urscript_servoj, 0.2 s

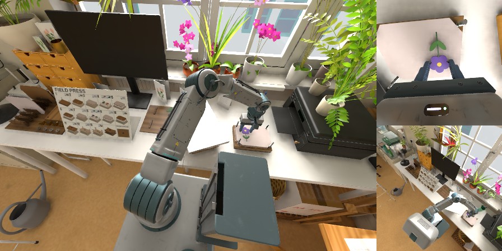R joints 102 66 -46 78 51 57 -71, -317 -484 62, 0 0 -100, 100 5 0, 49. Torso joints 506. Base. Head -80 53. Camera -64 76 774, 10 -60 -80, -99 -17 0
servoj([1.7797, 1.1446, -0.7995, 1.3690, 0.8853, 0.9985, -1.2479])
rq_move(141)
set_torso([0.506])
set_base([0.000, 0.000, 0.0000])
set_head([-1.4000, 0.9191])

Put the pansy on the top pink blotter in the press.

servoj([1.7795, 1.1437, -0.8001, 1.3683, 0.8844, 0.9999, -1.2471])
rq_move(106)
set_base([0.000, 0.000, -0.0005])
